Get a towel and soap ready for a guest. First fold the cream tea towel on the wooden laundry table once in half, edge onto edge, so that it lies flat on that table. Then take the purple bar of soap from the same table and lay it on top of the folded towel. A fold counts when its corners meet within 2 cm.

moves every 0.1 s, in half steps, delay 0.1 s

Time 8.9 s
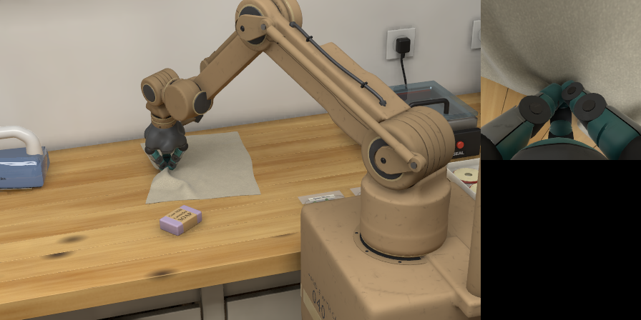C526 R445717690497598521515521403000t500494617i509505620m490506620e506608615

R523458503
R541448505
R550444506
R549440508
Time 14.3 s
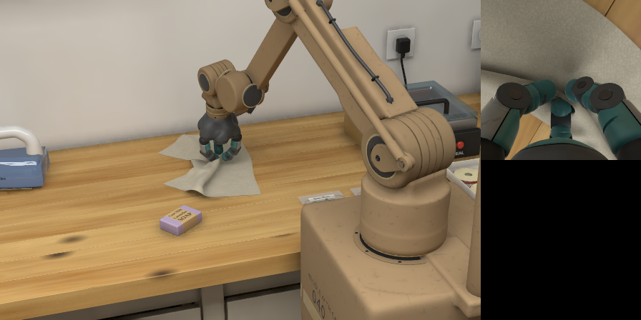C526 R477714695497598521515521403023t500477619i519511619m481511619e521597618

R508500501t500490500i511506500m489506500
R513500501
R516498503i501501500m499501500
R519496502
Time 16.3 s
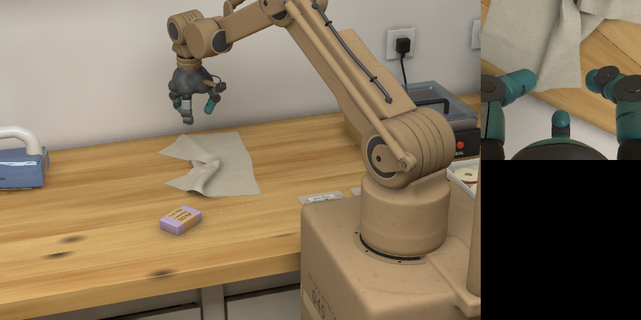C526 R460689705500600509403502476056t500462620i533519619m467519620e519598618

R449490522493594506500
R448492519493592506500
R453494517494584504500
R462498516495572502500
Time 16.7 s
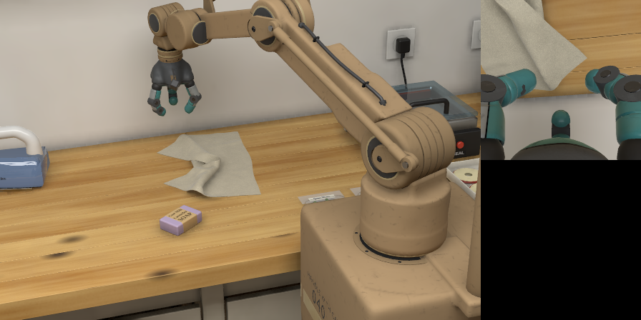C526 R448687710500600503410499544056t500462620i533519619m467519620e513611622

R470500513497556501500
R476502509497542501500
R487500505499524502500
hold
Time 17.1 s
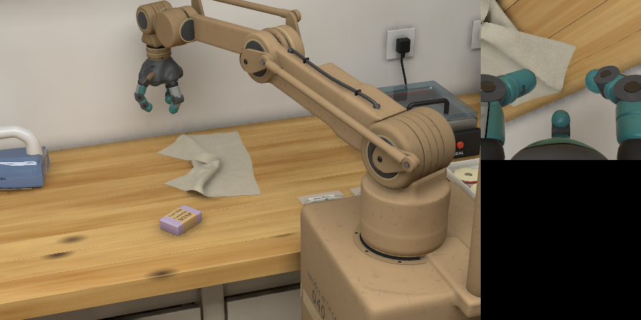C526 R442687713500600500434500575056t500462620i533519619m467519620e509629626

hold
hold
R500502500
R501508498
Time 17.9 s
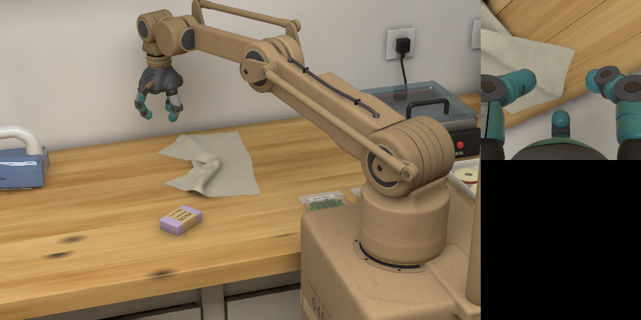C526 R442694713500600500435500576056t500462620i533519619m467519620e508634626

R501544498e499550502
R500542500e500548500
R500544500e499550502
R500540500e500546500
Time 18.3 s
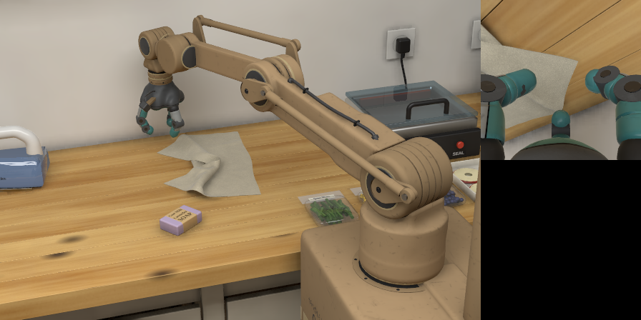C526 R442704713500600500435500576056t500462620i533519619m467519620e508644626

R501526498e500538500
Re500518500
hold
hold
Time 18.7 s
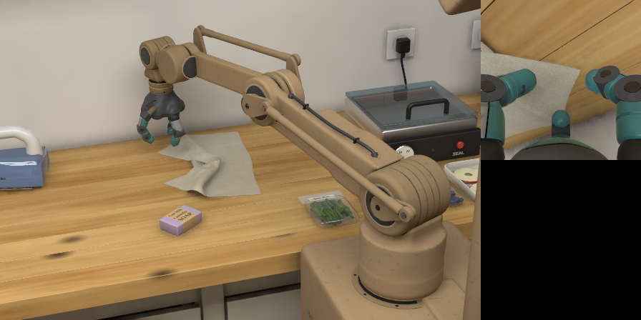C526 R442709713500600500435500576056t500462620i533519619m467519620e509652626

hold
hold
R498514504500508500500
R498528506502516501500
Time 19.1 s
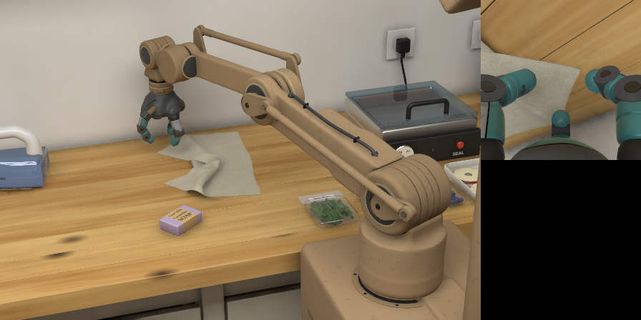C526 R442709713500600500435500576056t500462620i533519619m467519620e509651626

R498534506502516501500
R498530504502512501500
R498526504502508501500
R499520502
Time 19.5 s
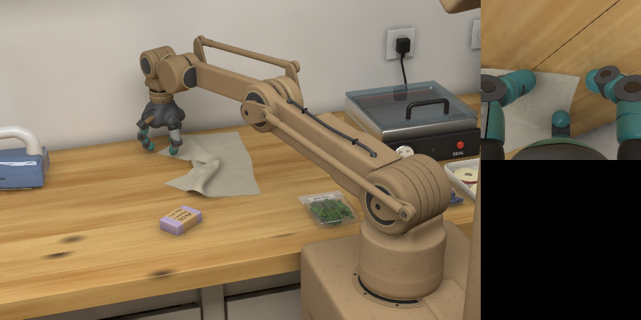C526 R442715714500600502443499582056t500462620i533519619m467519620e508655627

hold
R500502500
hold
hold
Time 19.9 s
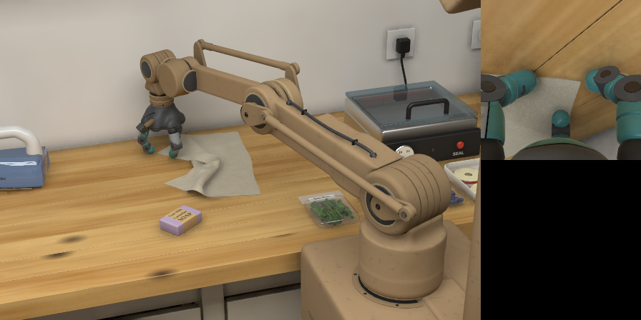C526 R442718714500600502444498583055t500463619i533519619m467519620e508657627

R500504500t500502500i497498500m503498500
Rt500504500i496498500m504498500
R502504501499498502500m504498500
R502504501t500504501i496498500m504497500
R504504502t500503501i496498500m504498500
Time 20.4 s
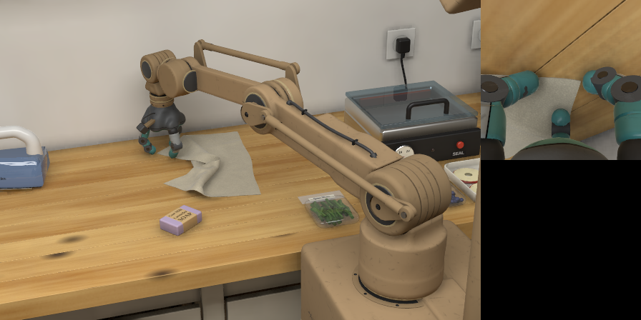C526 R442718714499600501444499583049t500465619i530518619m470518620e508656627

R504504502t500504501i496498500m504498500
R504504502t500504500i496498500m504497500
R504504502t500504500i496498500m504497500
R506504502t500504500i496498500m504497500
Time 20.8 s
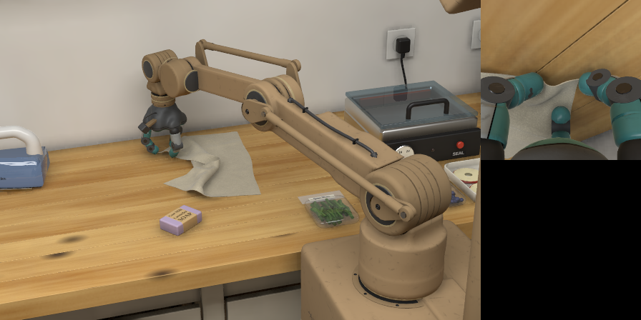C526 R443718714499600501444499583041t500470619i527516620m473516620e508655627

R506504502502500501500t500504501i496497500m504497500
Rt500504501i496497500m504498500
R504504502t500504501i495497500m504498500
R506504502t500504500i495497500m505497500
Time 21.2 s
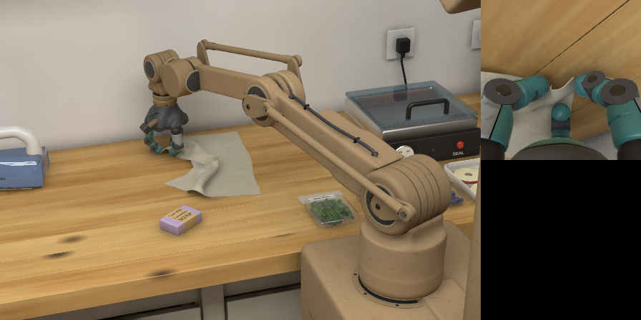C526 R444718714499600501444498583030t500476619i523513620m478513620e509652627

R506504502t500504500i494497503m506497503
Rt500504501i494496503m506497503
Rt500504501i494496501m506497501
R501508503t500505500i495497499
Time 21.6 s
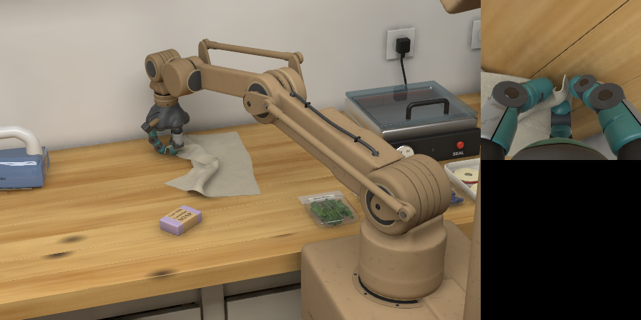C526 R444717714499600502444498583018t500481620i517510622m484509622e509651626

R501506503t500506500m503498499
R502504501t500506499
Rt500506499i498499499
Rt500505498
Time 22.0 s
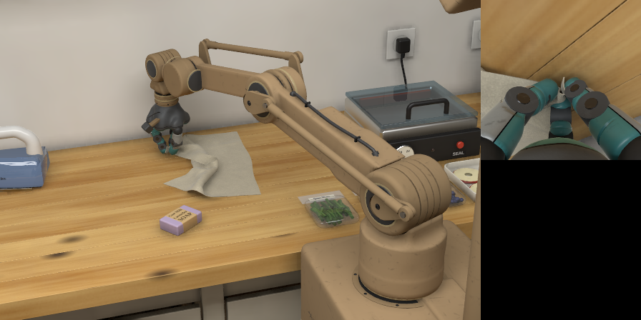C526 R444717714499600502444498583007t500486620i513507622m488507621e510650626

Rt500505498
Rt500503498
Rt500501500i501501501m498501501
Rt500508495i491495494m509495494
Rt500516489i481489485m518489485
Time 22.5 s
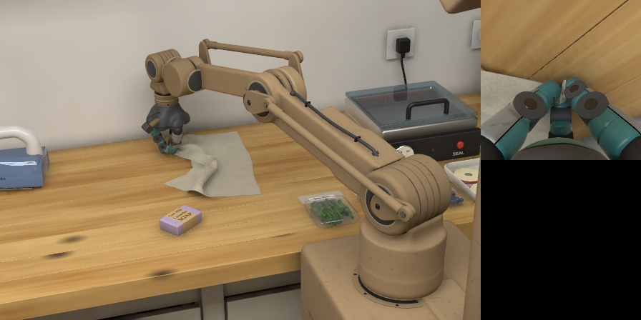C526 R444717714499600502444498583006t500489620i513507622m488507621e510650626

Rt500521483i475486476m525486476
R500504500
hold
Rt500522482i476486475m525486475
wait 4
R500500500
R502484501
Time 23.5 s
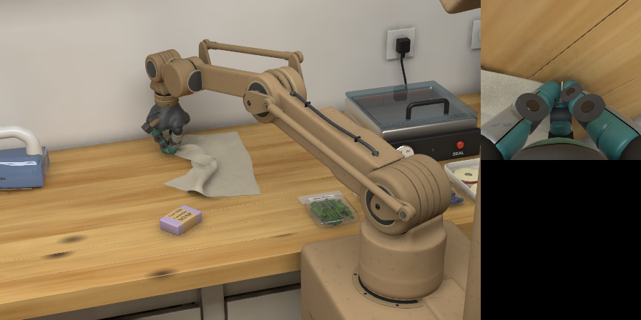C526 R444717714499600502444498583002t500490620i510506620m489506621e510650626

R507464505501496503500
R517444512507486505500
R526436516512476507500
R534438523517472507500
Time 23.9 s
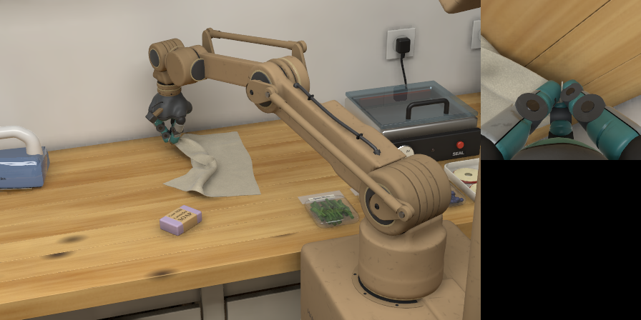C526 R447709716496600505438494578002t500490620i510506620m490506620e511645626

R537444529517472507500
R544460541519474506500
R550474550520474504500
R555484550521472502500
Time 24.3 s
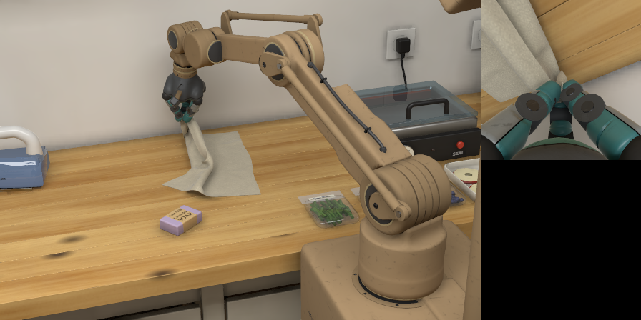C526 R455699723489598517424481562002t500490620i510506620m490506620e518630624

R556492546522470501500i476486475
R562500538520468498500
R564506528520468493500
R557508520517470492500t500523481
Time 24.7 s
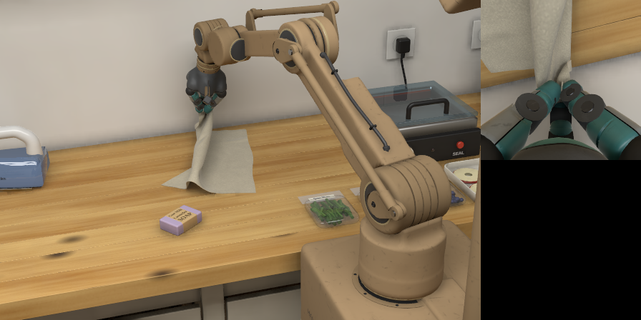C526 R469698733484595528412474539002t500490620i510506620m490506620e525624624

R544506515511476494500
R525504508506486496500
hold
hold
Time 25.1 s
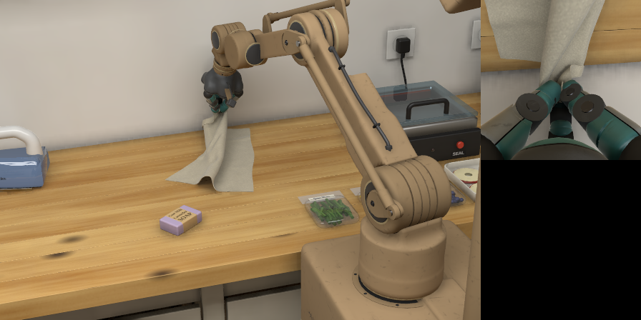C526 R476699735483593533406475524002t500490620i510506620m490506620e530620624

hold
hold
hold
hold
hold
hold
hold
hold
hold
hold
hold
hold
hold
hold
hold
hold
hold
hold
hold
hold
hold
hold
hold
Ri476486475
hold
hold
hold
hold
hold
hold
hold
hold
hold
hold
hold
hold
hold
hold
hold
hold
Rm525486474
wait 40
R514510504500510504500
R528524510501522507500
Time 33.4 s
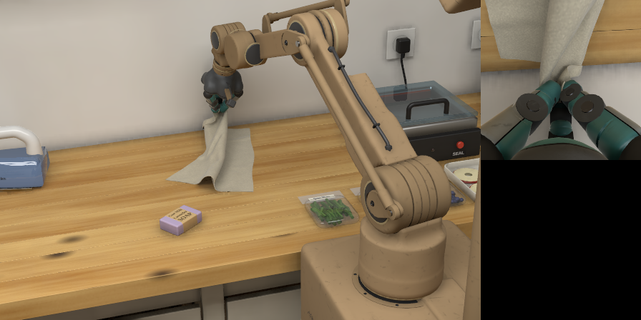C526 R476699735484593533406475524001t500489620i509505620m490506620e530620624

R538532514501528509500
R539534515499528508500
R539538517500518504500
R533540514502506501500
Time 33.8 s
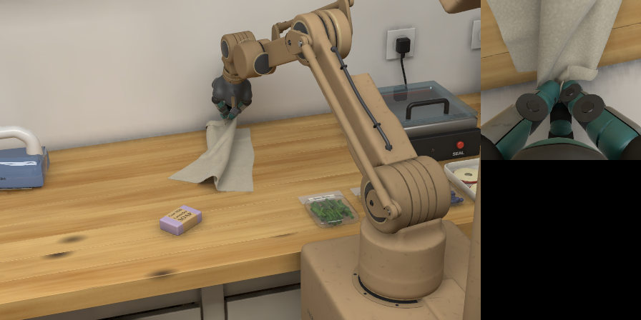C526 R483705738485592536414470541001t500489620i509505620m490506620e532621625

R524534510
R518524508503500499500
R511512505
hold
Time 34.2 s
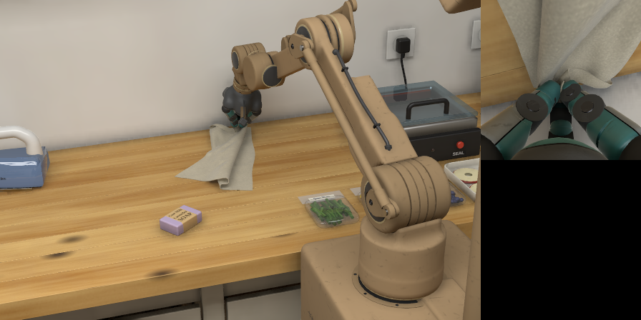C526 R489713741485591538415469543001t500489620i509505620m490506620e534624628

hold
hold
hold
R500500500
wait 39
R502498501501500503500t500519485i479488479m522487479
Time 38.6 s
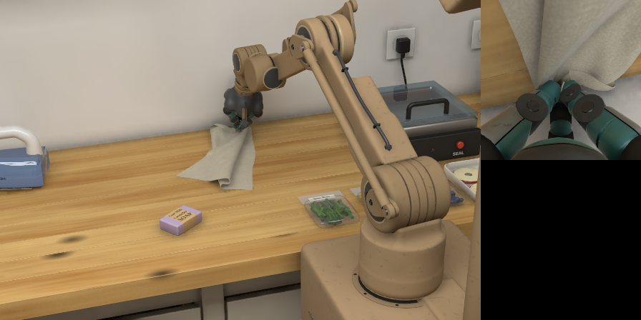C526 R490713741486591538415469543001t500489620i509505620m490506620e534624628

R503498503503500503500t500507493i492495491m509495490
R504500506504500502500t500491499i510506500m491505498
R506500507504500502500t500482501i516509501m488507499
R507500505504500502500t500480500i517510498m481511499
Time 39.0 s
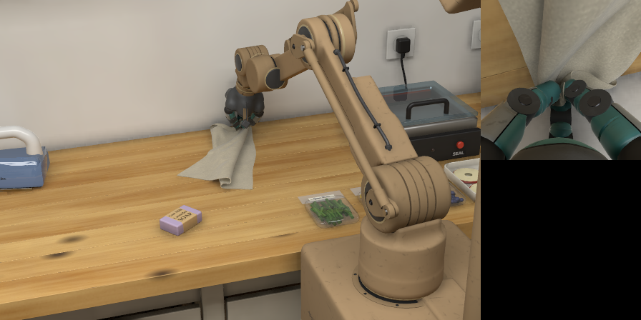C526 R490713742484590540416467542004t500488619i511506620m489506620e534624628

R507498505504500502500i514508500m485509501
R508498506506500502500t500493500i507504500m492505501
R510500507506500502500t500498500
R514500508504500502500
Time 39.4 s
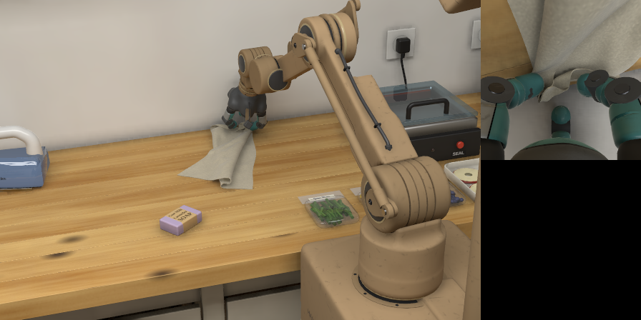C526 R492713743483589543416464541039t500470619i525515619m474515619e535623628

R516500509504500502500
R518498510504500502500
R519496511504500502500
R522494514
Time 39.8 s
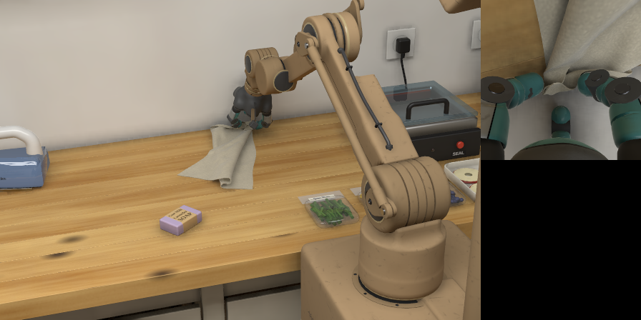C526 R495713745482587545417462540040t500469619i526515619m474515619e537623629

R522490514502500501500
R520482513
R514472508m498501501
R501456494498500499500m496502502
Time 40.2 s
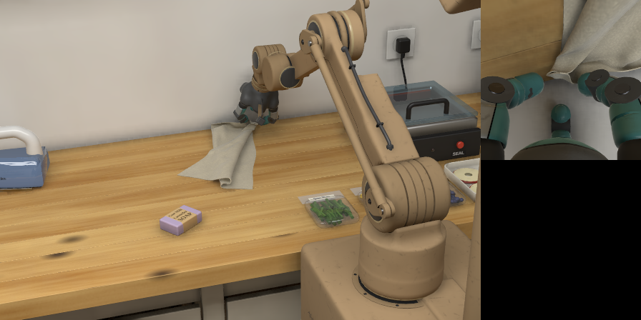C526 R500710747481586547417461539037t500469619i526515619m477513618e539622629

R486444472494502498500m495503502
R464452441488504497500m497502501
R446470418482506497500m499500500
R435486409478508495500
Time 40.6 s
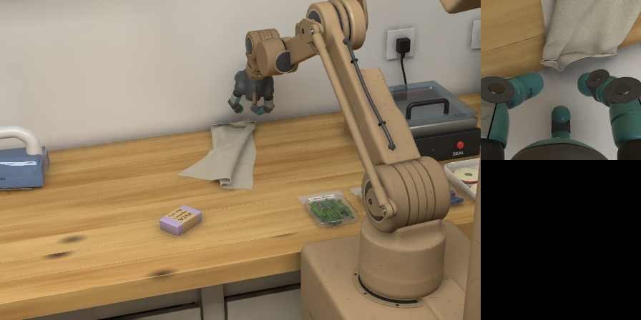C526 R495701739483589542417464543040t500469619i526515619m473516620e539615623

R432494405476510494500
R433500403476510494500
R433502403476508494500
R433508403476508494500
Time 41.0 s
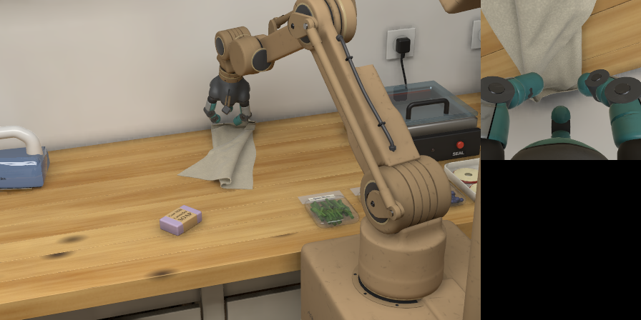C526 R482699721489595529419474553040t500469619i526515619m473515620e533609616

R433512403478510495500
R435516404478510495500
R437518408479508493500
R443520419481506494500
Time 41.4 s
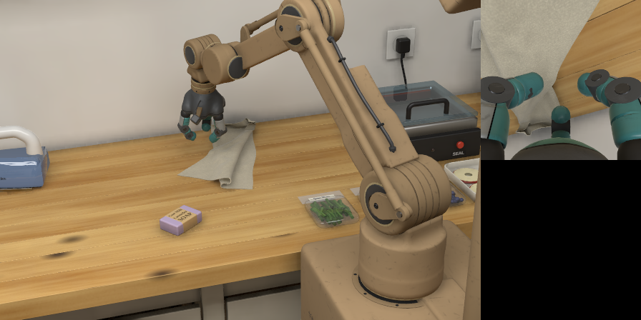C526 R466702698495599513423488562040t500469619i526515619m473515620e526608610

R450522428483506495500
R462520442485506496500
R471516457489504495500
R484510478494502498500
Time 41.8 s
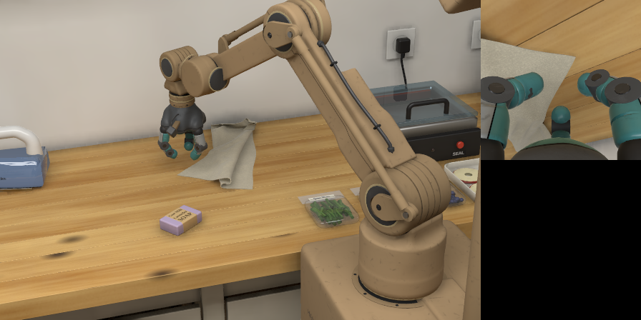C526 R456707683499600501425499567040t500469619i526515619m473515620e520610608

R494502493
hold
hold
R505516504t500498500i502501500m499501500
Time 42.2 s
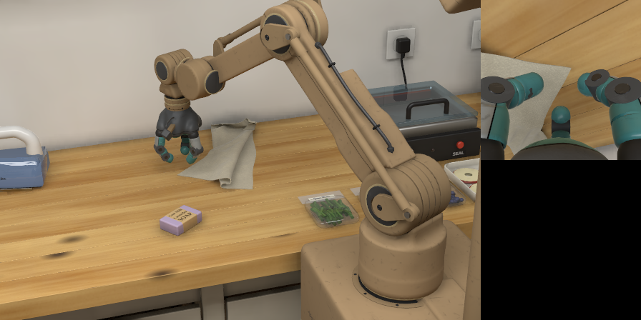C526 R455707682500600500426500567040t500469619i526515619m473515620e518611607

R509530508t500496500i504502500m497502500
R511538509
R510536507
R506530502
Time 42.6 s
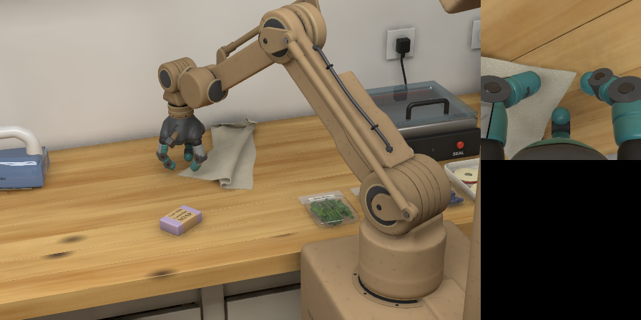C526 R456713683500600500426500567045t500467619i528516619m472516620e517613609

R502520501
R500510500
hold
R500502500
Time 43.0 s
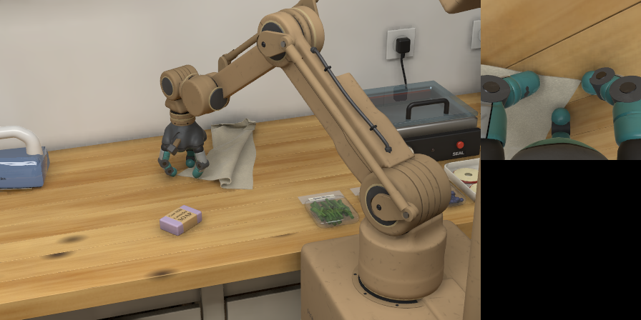C526 R457718683500600500426500567048t500466619i530517619m471517620e517615611

hold
R500502500499498502500t500501500i499499500m502499500
R502504501t500504500i496498500m504497500
R504504502500498500500
R504506502t500504500i496498500m504498500
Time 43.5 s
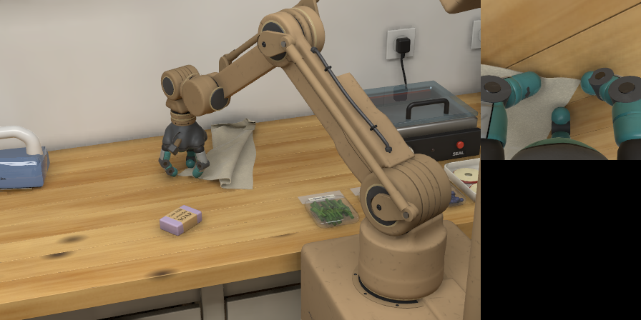C526 R457718683500600500425500566044t500468619i528516620m473516619e517615611

R504504502t500504500i496498500m504498500
R504504502i496498500m504498500
R504504502t500503501i496497500m504498500
R504504502t500503501i495497500m504498501
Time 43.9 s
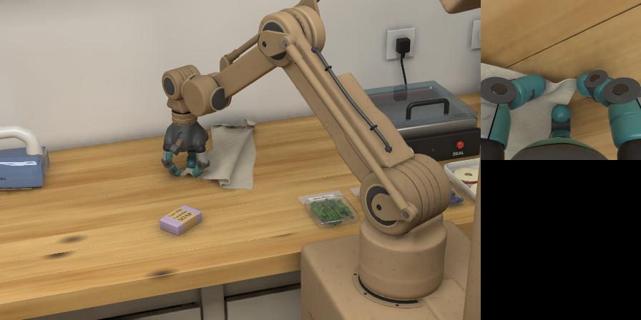C526 R458718684500600500425500566034t500473619i524514620m477513619e517615611

R504506502t500503501
R503506503t500504501i495497500m504498501
R503506503t500504500i494497502m505497503
R503506503t500504501i494497503m505497503
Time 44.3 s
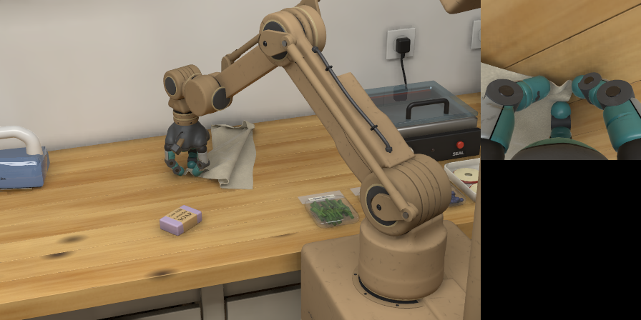C526 R459718684500600500425500566024t500477619i520512620m482511620e517615611

R506506502t500504500i493496501m505497501
Rt500505500
R504508502t500506500m502499499
R504506502t500505500i496498498
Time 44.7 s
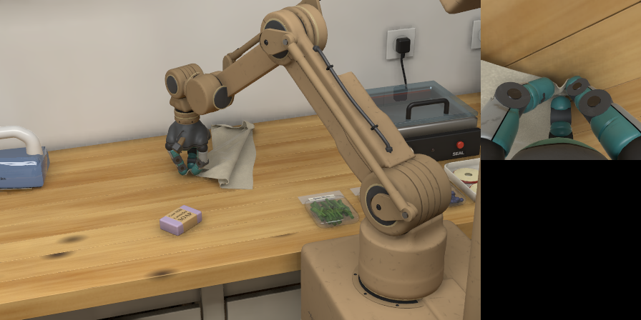C526 R459717684499600500425499566012t500482620i515509623m487507621e518614611

R502504501t500506500
Rt500506499
R502504501
Rt500505498
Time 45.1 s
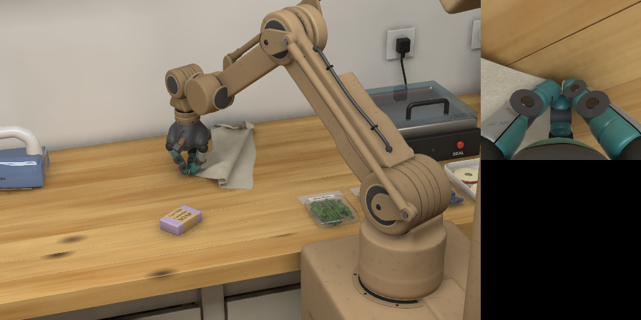C526 R459717684499600500425500566006t500488620i512507621m488507621e518615611

Rm496502502
Rt500504498i503502501
hold
Rt500504498
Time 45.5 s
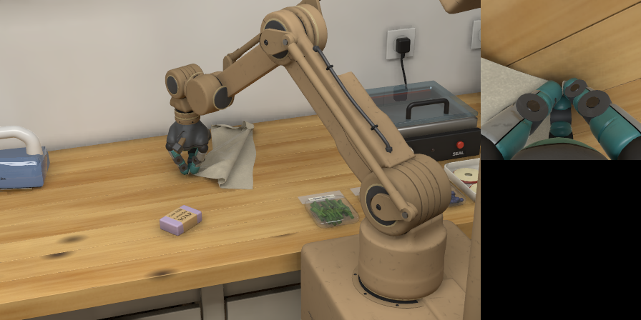C526 R459717684499600500425500566005t500490619i513507621m488507621e518614611

Rt500504498
hold
Rt500504498
Ri497498498m502499499
Rt500511492i486492490m512493491
Rt500517486i477487480m521488481
Rt500519484i476486477m523487478
Rm521488479
